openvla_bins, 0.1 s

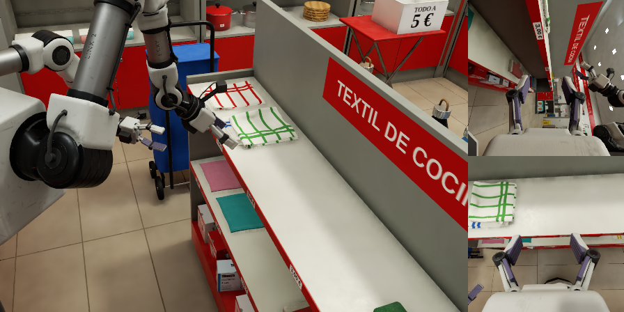R -15 -55 1152, 65 44 62, 34 56 -75, 86. L -234 -54 1386, 93 27 -23, 3 -72 -70, 60. Camera 1686, 3 -81 -59

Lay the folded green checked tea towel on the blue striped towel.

done
